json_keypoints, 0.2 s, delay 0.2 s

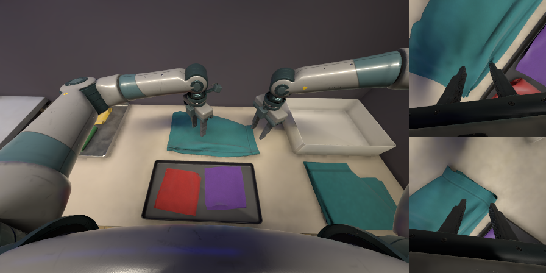R 535 -231 131, 1 0 -100, -89 -46 -1, 53. L 536 41 137, 0 0 -100, -77 -63 0, 54. Base. Camera 128 1 674, 56 2 -83, 3 -100 0
{"right": {"points": [533.8, -231.1, 251.4, 567.3, -214.4, 131.6, 502.2, -247.8, 131.1]}, "left": {"points": [536.3, 40.4, 257.4, 507.8, 17.5, 137.3, 564.9, 64.2, 137.5]}, "base": [0.0, 0.0, 0.000]}

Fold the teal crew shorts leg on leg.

{"right": {"points": [510.1, -230.4, 226.8, 547.9, -221.7, 107.0, 473.7, -239.3, 106.6]}, "left": {"points": [512.3, 15.4, 228.6, 476.3, 3.1, 108.6, 548.6, 28.5, 108.7]}, "base": [0.0, 0.1, 0.000]}
